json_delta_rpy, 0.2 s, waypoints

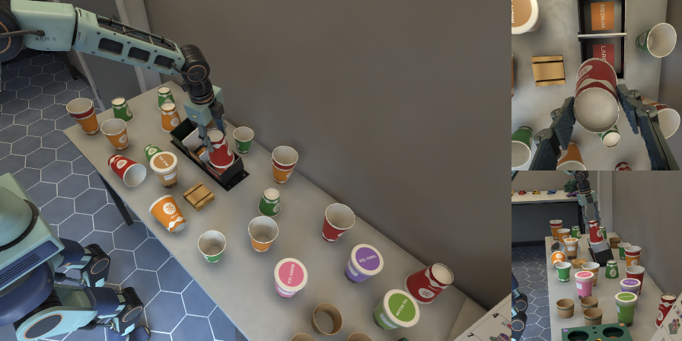R 590 -145 260, 20 1 -98, 96 22 19, 58. Base. Camera 175 -659 915, 49 40 -78, 69 -72 6

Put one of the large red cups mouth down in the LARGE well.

{"arm": {"position": {"x": 7.6, "y": 33.7, "z": -7.0}, "rotation": {"roll": -0.7, "pitch": -3.0, "yaw": 1.5}}, "base": {"forward": -0.1, "left": 0.1, "turn_left": 0.0}}
